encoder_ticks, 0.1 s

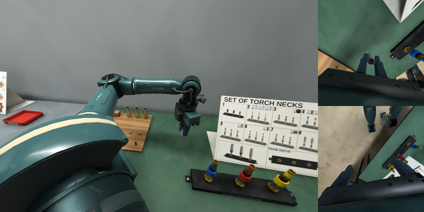R joints 114 48 -67 118 -53 115 -98, 300 -185 341, 0 0 -100, 0 100 0, 110. L joints 92 64 -86 118 -87 95 34, 396 267 140, 0 1 -100, -35 -93 -1, 20. Torso joints 378. Base. Head 50 32. Camera 87 69 488, 55 65 -53, 77 -64 0
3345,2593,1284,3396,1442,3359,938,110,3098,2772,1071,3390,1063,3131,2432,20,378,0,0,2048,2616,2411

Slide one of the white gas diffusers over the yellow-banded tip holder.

3345,2594,1284,3396,1442,3359,938,110,3112,2657,1072,3343,1076,3139,2599,10,378,0,0,2048,2615,2411
